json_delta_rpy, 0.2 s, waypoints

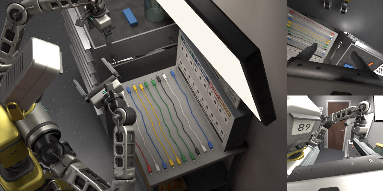R 280 -122 477, 3 100 5, 96 -4 29, 110. L 429 58 408, 0 0 -100, 0 100 0, 110. Base. Camera -80 -933 1603, 33 46 -83, 80 -59 -1

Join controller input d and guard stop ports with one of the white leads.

{"right": {"position": {"x": -1.4, "y": 18.5, "z": -58.2}, "rotation": {"roll": -18.4, "pitch": -13.3, "yaw": 5.7}}, "left": {"position": {"x": 0.0, "y": 0.0, "z": 0.1}}}
